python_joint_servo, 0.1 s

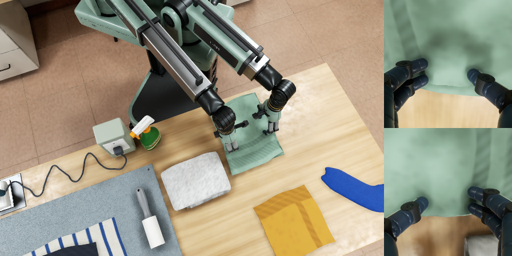R joints -63 84 264 7 -79 17, 339 473 904, -6 13 -99, 71 70 5, 49, tips 0 -34 145, 12 32 147, -12 33 147. L joints 72 81 21 6 -80 -27, 213 578 903, 10 -2 -99, -70 -71 -6, 49, tips 0 33 145, 12 -33 147, -12 -33 147. Torso joints 707. Camera 700 507 2008, -30 -16 -94, -41 91 -2
right.servo_j([-1.107, 1.467, 0.264, 0.118, -1.375, 0.304])
right.gripper.move(0.049)
right.move_thumb(0.000, -0.034, 0.145)
right.move_index(0.012, 0.032, 0.147)
right.move_middle(-0.012, 0.033, 0.147)
left.servo_j([1.248, 1.410, 0.021, 0.107, -1.401, -0.477])
left.gripper.move(0.049)
left.move_thumb(0.000, 0.033, 0.145)
left.move_index(0.012, -0.033, 0.147)
left.move_middle(-0.012, -0.033, 0.147)
torso.move(0.707)

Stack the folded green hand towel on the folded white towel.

right.servo_j([-1.108, 1.464, 0.265, 0.118, -1.373, 0.305])
right.gripper.move(0.050)
right.move_thumb(0.000, -0.034, 0.146)
right.move_index(0.012, 0.033, 0.147)
left.servo_j([1.247, 1.398, 0.022, 0.107, -1.388, -0.478])
left.gripper.move(0.050)
left.move_thumb(0.000, 0.034, 0.146)
